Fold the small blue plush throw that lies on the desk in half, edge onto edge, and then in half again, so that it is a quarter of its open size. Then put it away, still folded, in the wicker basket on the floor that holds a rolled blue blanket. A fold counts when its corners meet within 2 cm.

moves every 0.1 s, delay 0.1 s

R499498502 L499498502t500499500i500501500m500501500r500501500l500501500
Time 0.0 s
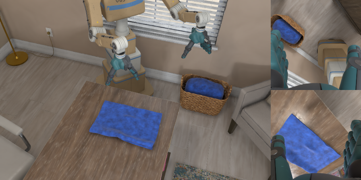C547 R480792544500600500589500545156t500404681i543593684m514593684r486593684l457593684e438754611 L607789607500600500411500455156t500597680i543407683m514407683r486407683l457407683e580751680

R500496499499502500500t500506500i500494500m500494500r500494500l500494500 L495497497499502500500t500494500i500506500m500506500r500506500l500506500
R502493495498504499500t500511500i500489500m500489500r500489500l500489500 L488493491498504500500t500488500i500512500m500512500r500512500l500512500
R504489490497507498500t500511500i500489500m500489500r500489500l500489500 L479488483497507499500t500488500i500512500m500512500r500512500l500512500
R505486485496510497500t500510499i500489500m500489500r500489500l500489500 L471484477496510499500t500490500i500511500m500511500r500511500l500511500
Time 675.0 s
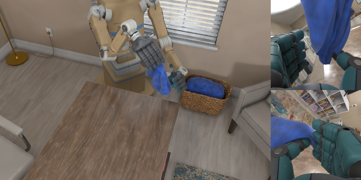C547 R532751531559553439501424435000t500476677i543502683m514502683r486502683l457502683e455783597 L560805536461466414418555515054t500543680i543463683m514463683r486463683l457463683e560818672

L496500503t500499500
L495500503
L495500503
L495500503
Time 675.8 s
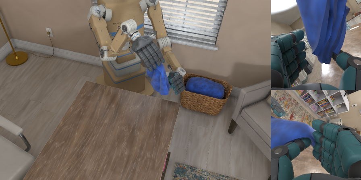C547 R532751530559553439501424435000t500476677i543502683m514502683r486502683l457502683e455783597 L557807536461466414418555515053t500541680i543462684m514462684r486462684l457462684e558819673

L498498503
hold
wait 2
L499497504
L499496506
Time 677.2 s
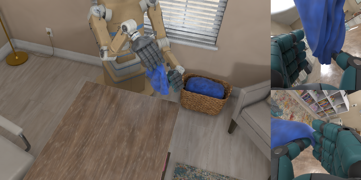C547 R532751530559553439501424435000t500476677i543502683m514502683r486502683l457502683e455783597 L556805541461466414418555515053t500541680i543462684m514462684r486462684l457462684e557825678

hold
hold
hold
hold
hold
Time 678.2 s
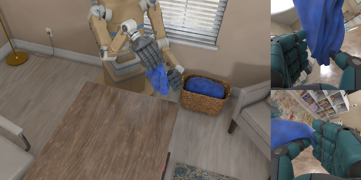C547 R532751530559553439501424435000t500476677i543502683m514502683r486502683l457502683e455783597 L555805541461466414418555515043t500537681i543468684m514468684r486468684l457468684e557825678

L498499502t500495500i500506500m500506500r500506500l500506500
Lt500495500i500506500m500506500r500506500l500506500
L498499502t500495500i500506500m500506500r500506500l500506500
L498499502t500495500i500506500m500506500r500506500l500506500
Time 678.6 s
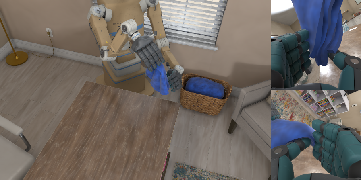C547 R532751530559553439501424435000t500476677i543502683m514502683r486502683l457502683e455783597 L554806541461466414418555515030t500532680i543476684m514476684r486476684l457476684e556825678

L497499503t500495500i500506500m500506500r500506500l500506500
Lt500495500i500506500m500506500r500506500l500506500
L498498502t500495500i500506500m500506500r500506500l500506500
L498498501t500495500i500506500m500506500r500506500l500506500
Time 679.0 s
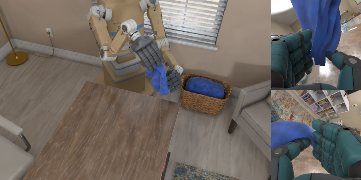C547 R532751531559553439501424435000t500476677i543502683m514502683r486502683l457502683e455783597 L553806541461466414418555515019t500527680i543483684m514483684r486483684l457483684e556826679

L497498502t500495500i500506500m500506500r500506500l500506500
L497498502t500495500i500506500m500506500r500506500l500506500
L498499502t500495500i500506500m500506500r500506500l500506500
L498499502t500494499i500506499m500506499r500506499l500506499
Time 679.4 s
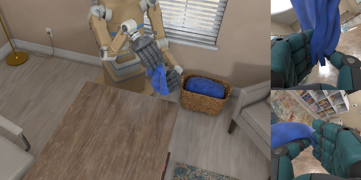C547 R532751530559553439501424435000t500476677i543502683m514502683r486502683l457502683e455783597 L553807541461466414418555515010t500524681i543488684m514488684r486488684l457488684e555826678

Lt500499499i500507499m500507499r500507499l500507499
Lt500499499i500507499m500502499r500507499l500507499
L499498502t500497499i500502499m500502499r500502499l500502499
Lt500487495i500505497m500505497r500505497l500505497
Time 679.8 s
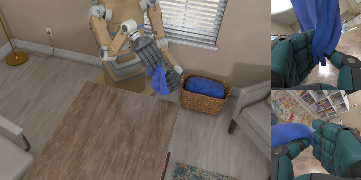C547 R532751530559553439501424435000t500476677i543502683m514502683r486502683l457502683e455783597 L552807541461466414418555515009t500526681i543491685m514491685r486491685l457491685e555826678

Lt500478492i500508496m500508496r500508496l500508496
Lt500472488i500512495m500512495r500512495l500512495
Li500511495m500511495r500511495l500511495
hold
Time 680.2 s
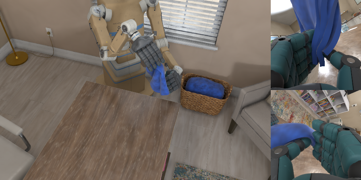C547 R532751530559553439501424435000t500476677i543502683m514502683r486502683l457502683e455783597 L552807541461466414418555515006t500524680i543492684m514492684r486492684l457492684e555826678

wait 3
Lt500479491i500508496m500509496r500508496l500508496
Lt500484494i500506497m500506497r500506497l500506497
Lt500488496i500504498m500505498r500505498l500504498
L500499503t500490497m500504498r500504498
L500501503t500492498i500503499m500504499r500504499l500503499
L501502503t500493498m500503499r500503499
L501502503t500494499i500503499l500503499
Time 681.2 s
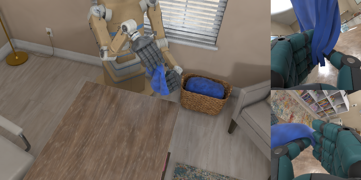C547 R532751530559553439501424435000t500476677i543502683m514502683r486502683l457502683e455783597 L552808541461466414418555515008t500524681i543490684m514490684r486490684l457490684e555826679

L501502503m500503499r500503499
L501502503t500495499i500503499l500503499
L501502503
L501502503r500503499l500503499
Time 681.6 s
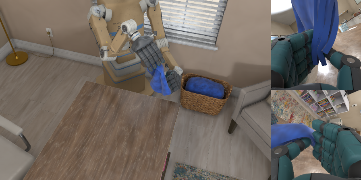C547 R532751530559553439501424435000t500476677i543502683m514502683r486502683l457502683e455783597 L553809542461466414418555515009t500525681i543490684m514490684r486490684l457490684e555826679

L501502503i500503499m500503499
L500502503t500495499
L500502503
L500502503
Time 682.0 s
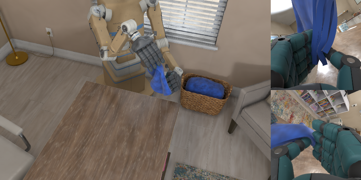C547 R532751530559553439501424435000t500475677i543502683m514502683r486502683l457502683e455783597 L553811542461466414418555515009t500525681i543490684m514490684r486490684l457490684e555826679

L501501503
hold
hold
hold
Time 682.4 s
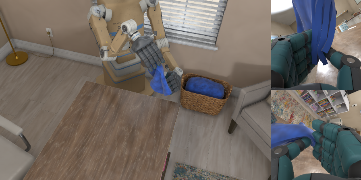C547 R532751530559553438501424435000t500475677i543502683m514502683r486502683l457502683e455783597 L554812542461466414418555515009t500525681i543490685m514490685r486490685l457490685e555826679

hold
Lt500496499i500503499r500503499l500503499
L500500502m500503499
L500502503
L501503503
L501503503
L501502503
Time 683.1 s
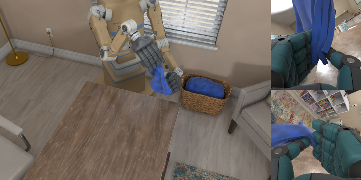C547 R532751530559553439501424435000t500475677i543502683m514502683r486502683l457502683e455783597 L554813542461465415418555515010t500525681i543489685m514489685r486489685l457489685e556826679

R499497502 L501503503
L501503504
L501503504
hold
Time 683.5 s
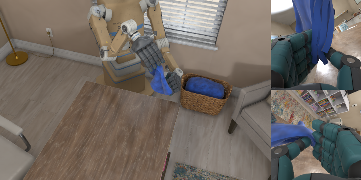C547 R532751531559553439501424435000t500475677i543502683m514502683r486502683l457501683e455783597 L554814542461465415418555515010t500525681i543489685m514489685r486489685l457489685e556826679

Li500503499l500503499
Lr500503499
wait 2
L501502503
L501504503
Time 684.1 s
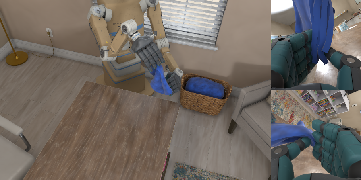C547 R532751531558553438501424435000t500475677i543502683m514502683r486502683l457501683e455783597 L554814542461465415418555515010t500525681i543489685m514489685r486489685l457489685e556826679

L501505504
L501504504
L502504504
L501501503
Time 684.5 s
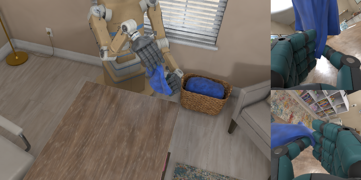C547 R532750531559553438501424436000t500475677i543502683m514502683r486502683l457501683e455783597 L555816543461465414418555515007t500524681i543491684m514491684r486491684l457491684e556826679

L501502503
L501502503
L501501503
L501501503
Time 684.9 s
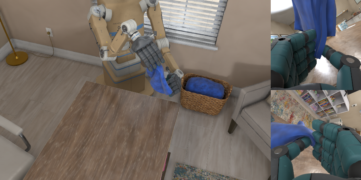C547 R532751530559553439501424435000t500475677i543502683m514502683r486502683l457501683e455783597 L555818543461465414418555515007t500524681i543491684m514491684r486491684l457491684e556825679

hold
hold
hold
hold
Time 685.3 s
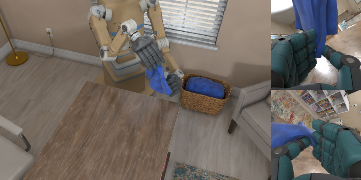C547 R532751531559553439501424435000t500475677i543502683m514502683r486502683l457501683e455783597 L556818543461465414418555515007t500524681i543491684m514491684r486491684l457491684e557825678

hold
hold
hold
hold
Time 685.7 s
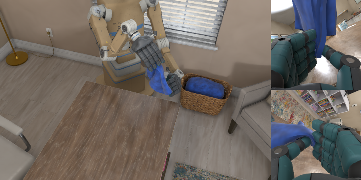C547 R532751531559553439501424435000t500475677i543502683m514502683r486502683l457501683e455783597 L556818543461465414418555515007t500524681i543491684m514491684r486491684l457491684e557825678

hold
hold
Lt500495499i500503499m500503499r500503499l500503499
Lt500488496i500506498m500506498r500506498l500506498
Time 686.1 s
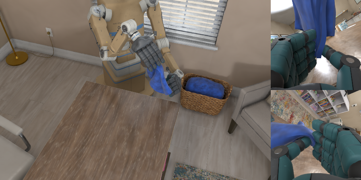C547 R532751531559553439501424435000t500475677i543502683m514502683r486502683l457501683e455783597 L556818543461465414418555515007t500523681i543491684m514491684r486491684l457491684e557825678

Lt500480492i500509496m500509496r500509496l500509496
Lt500474488i500512495m500512495r500512495l500512495
hold
hold
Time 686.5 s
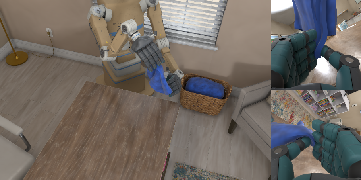C547 R532751530559553439501424435000t500475677i543502683m514502683r486502683l457501683e455783597 L556818543461465414418555515001t500520680i543493683m514493684r486493683l457493683e557825678

L498496502
L497493502
L497490501
L497488501
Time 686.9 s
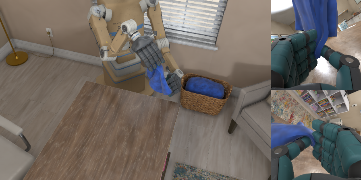C547 R532751531559553438501424435000t500475677i543502683m514502683r486502683l457501683e455783597 L555816543462466414418555515001t500520680i543493683m514493683r486493683l457493683e556826679

L496486500
L496486500
L496487500
L497489501
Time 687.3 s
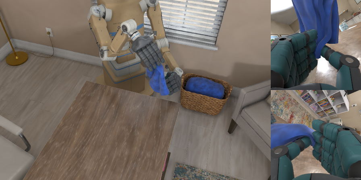C547 R532750531559553438501424435000t500475677i543502683m514502683r486502683l457501683e455783597 L554811542461466414418555515001t500520680i543493683m514493683r486493683l457493683e555826679

L498493502
hold
hold
L499497502
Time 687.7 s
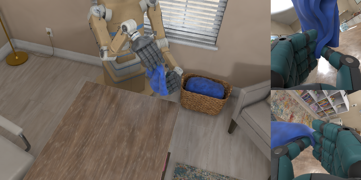C547 R532751531559553439501424435000t500475677i543502683m514502683r486502683l457501683e455783597 L553810542461466414418555515001t500520680i543493683m514493683r486493683l457493683e555826679

hold
hold
L499497502
hold
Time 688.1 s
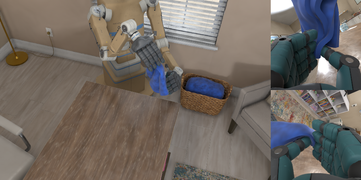C547 R532751531559553439501424435000t500475677i543502683m514502683r486502683l457501683e455783597 L553810542461466414418555515001t500520680i543493683m514493683r486493683l457493683e555826679

hold
hold
hold
hold
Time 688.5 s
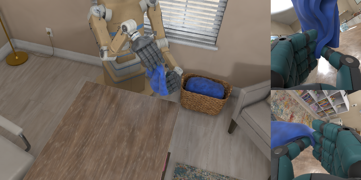C547 R532751531559553439501424435000t500475677i543502683m514502683r486502683l457501683e455783597 L553810542461466414418555515001t500520680i543493683m514493683r486493683l457493683e555826679

hold
hold
hold
hold
